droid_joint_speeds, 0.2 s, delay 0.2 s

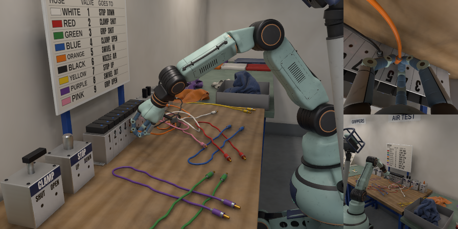R joints -28 19 88 -44 38 -26, 613 209 52, 57 -9 -82, 15 99 0, 5, tips 0 -19 146, 7 3 145, -3 4 145. Torso joints 73. Base. Camera 179 1203 461, 28 -91 -30, -96 -29 -1

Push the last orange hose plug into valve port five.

[0.02, 0.04, -0.07, 0.04, 0.02, -0.06, 0.77, 0.000, -0.005, 0.005, 0.005, 0.002, 0.010, -0.005, 0.005, 0.010, 0.000, 0.000, 0.000, 0.00]
